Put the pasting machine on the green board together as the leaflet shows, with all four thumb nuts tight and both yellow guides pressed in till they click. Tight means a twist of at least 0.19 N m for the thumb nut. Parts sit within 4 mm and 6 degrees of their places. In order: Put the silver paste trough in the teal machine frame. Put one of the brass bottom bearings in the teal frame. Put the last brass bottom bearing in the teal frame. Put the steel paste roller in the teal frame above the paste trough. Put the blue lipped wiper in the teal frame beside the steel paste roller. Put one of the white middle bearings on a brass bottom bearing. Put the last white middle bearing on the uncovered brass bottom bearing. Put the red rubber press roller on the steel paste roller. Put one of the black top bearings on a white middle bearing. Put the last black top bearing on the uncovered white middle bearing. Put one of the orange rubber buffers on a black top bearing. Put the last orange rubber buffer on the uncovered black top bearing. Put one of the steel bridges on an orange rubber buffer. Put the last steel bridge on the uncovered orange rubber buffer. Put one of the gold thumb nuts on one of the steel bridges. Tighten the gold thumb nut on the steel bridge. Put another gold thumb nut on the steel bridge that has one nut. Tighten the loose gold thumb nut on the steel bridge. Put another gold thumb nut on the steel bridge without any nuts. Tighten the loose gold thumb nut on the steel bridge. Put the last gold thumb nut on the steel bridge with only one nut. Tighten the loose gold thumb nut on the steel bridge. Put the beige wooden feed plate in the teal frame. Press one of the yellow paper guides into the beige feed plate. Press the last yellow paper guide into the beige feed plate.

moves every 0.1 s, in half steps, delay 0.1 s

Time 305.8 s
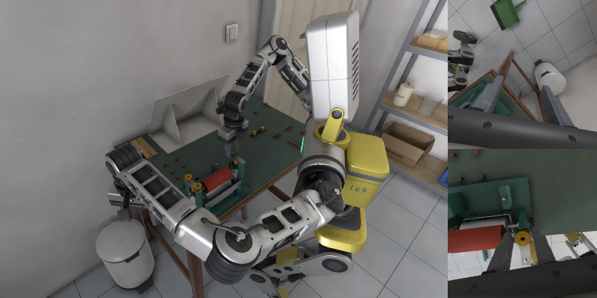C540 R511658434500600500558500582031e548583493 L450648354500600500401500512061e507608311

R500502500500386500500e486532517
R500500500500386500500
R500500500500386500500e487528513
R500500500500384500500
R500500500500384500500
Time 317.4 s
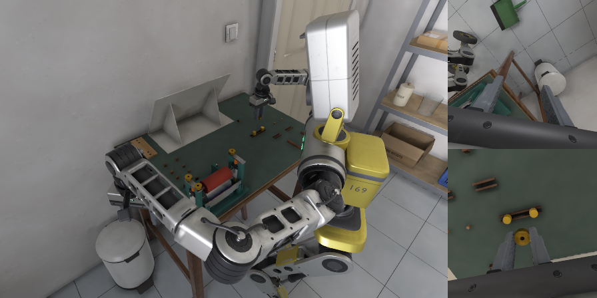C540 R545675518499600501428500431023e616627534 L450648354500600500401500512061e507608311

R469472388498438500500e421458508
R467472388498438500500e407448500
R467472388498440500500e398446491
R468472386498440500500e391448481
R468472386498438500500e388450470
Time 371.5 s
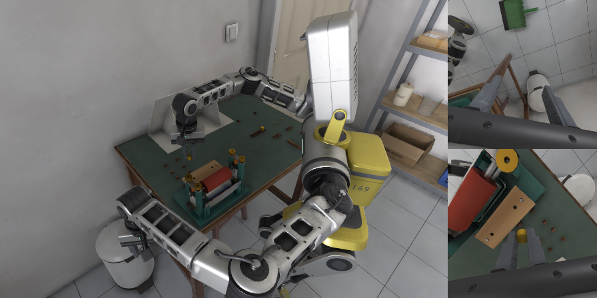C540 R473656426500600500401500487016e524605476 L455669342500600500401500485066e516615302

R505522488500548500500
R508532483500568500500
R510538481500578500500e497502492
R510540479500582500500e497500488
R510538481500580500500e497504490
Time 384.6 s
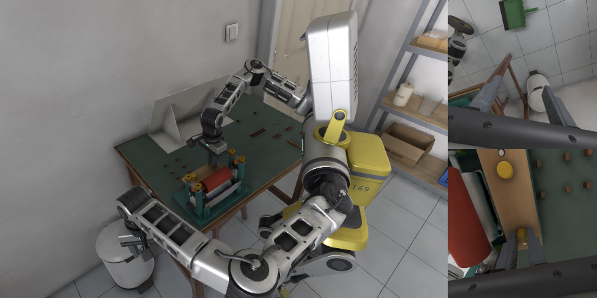C540 R493674435499600500432500573016e531604494 L455668342500600500401500485066e516615302

hold
hold
R500504500
R500506500
R500508500
R500508500
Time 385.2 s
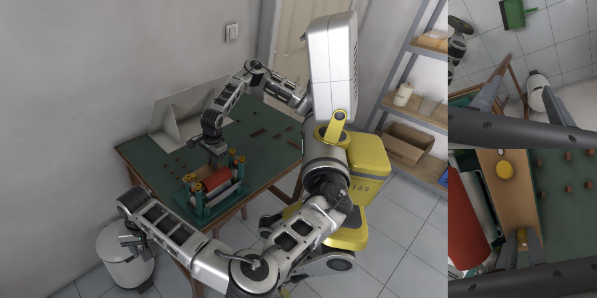C540 R493675434500600500432500573016e531605494 L455668342500600500401500485066e516615302

hold
hold
R500500500
R500494500
hold
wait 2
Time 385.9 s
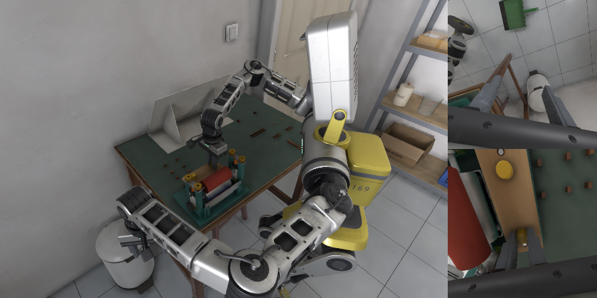C540 R493675434500600500432500573016e531605494 L455669342500600500401500485066e516615302

R500502500
R500506500
R500506500
hold
R500502500
hold
R500502500500500500515
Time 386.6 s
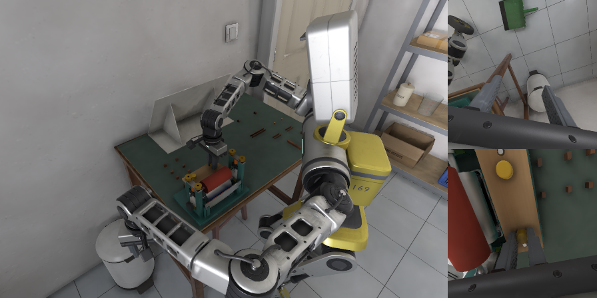C540 R493676434500600500432500573016e531605494 L455668342500600500401500485066e516615302

R500502500500500500510
hold
hold
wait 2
R500478500 L500478500500496500540
R500458504 L500454500500490500540
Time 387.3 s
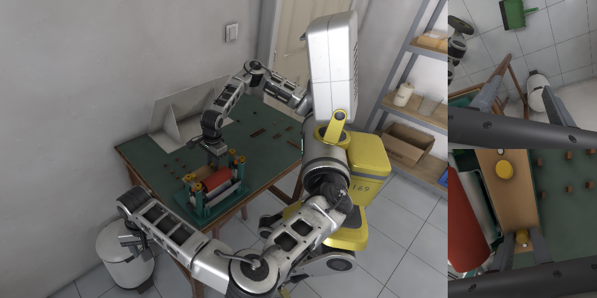C540 R493676434500600500432500573026e531605494 L455668342500600500401500485066e516615302

R499448526 L500430500500484500540
R499450550e529478533 L500420500500482500511
R496454574e538480544 L500428502500484500500
R495458588 L500450500500488500500
R494462598 L500476500
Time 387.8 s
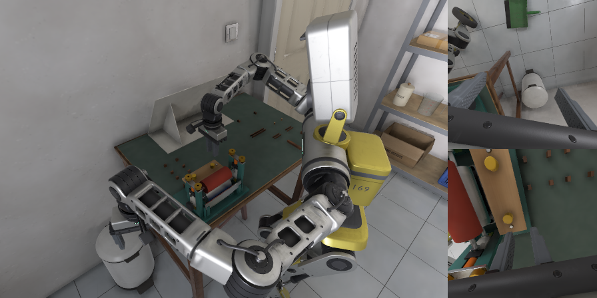C540 R493663444499600500432500573026e537600501 L455651342500600500404500472110e515609304

R494464600500500500540 L500492500500498500500
R493466602500500500540e544500545
R493468602500500500540e542496537
R494468598502500500540
R494470592502500498529
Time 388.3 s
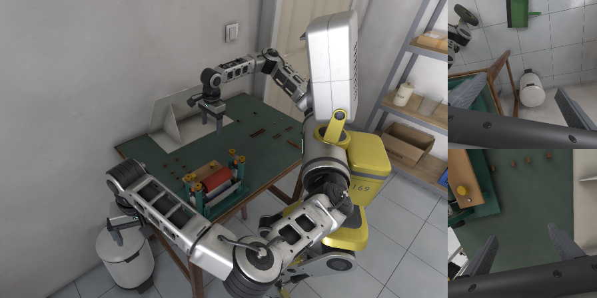C540 R491654471499600499432500573081e549600515 L455648342500600500405500469110e515608304

R495476570
R497486548500500500500
R498492524
hold
hold
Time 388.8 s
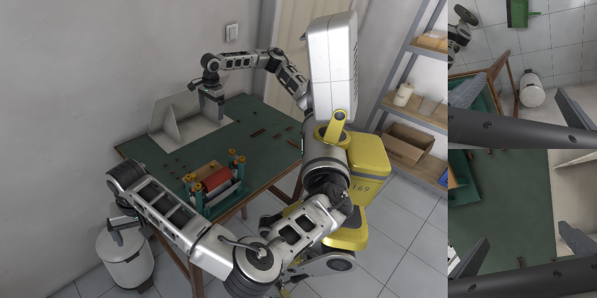C540 R490648488500600499432501573110e554601519 L455648342500600500405500469110e515608304

hold
hold
hold
hold
hold
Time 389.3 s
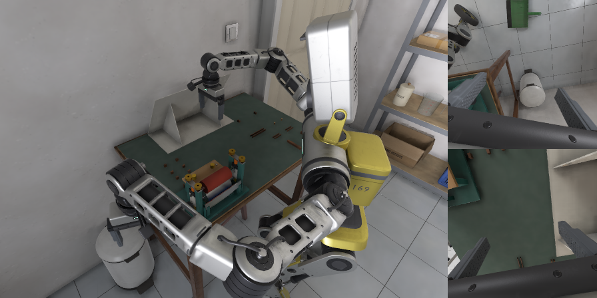C540 R489648488500600500432500573110e554601519 L455648342500600500405500469110e515608304

hold
hold
hold
hold
hold
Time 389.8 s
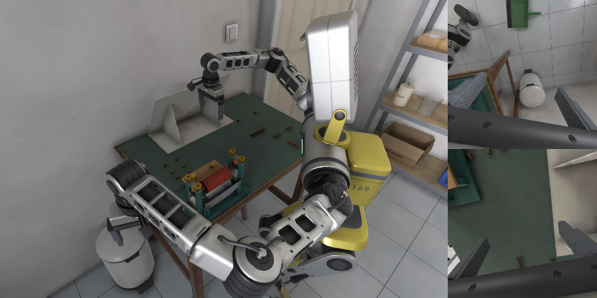C540 R489648488500600500432500573110e554601519 L455648342500600500405500469110e515608304

done
